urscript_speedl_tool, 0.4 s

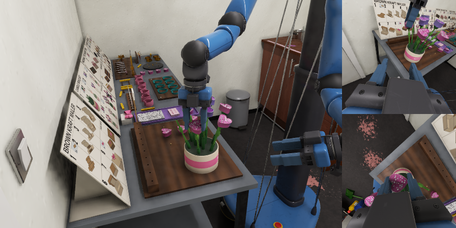R 50 425 695, -2 99 -11, -96 1 27, 42. L 266 456 576, -86 36 37, 40 0 92, 57. Base. Camera 660, -3 48 88, 100 6 0

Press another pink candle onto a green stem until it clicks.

speedl(in_tool([0.004, -0.001, -0.006, -0.01, 0.00, 0.00]), a=5) # right
rq_move(168) # right
speedl(in_tool([0.000, 0.000, 0.000, 0.00, 0.00, 0.00]), a=5) # left
rq_move(101) # left
set_base([0.000, 0.000, 0.000])
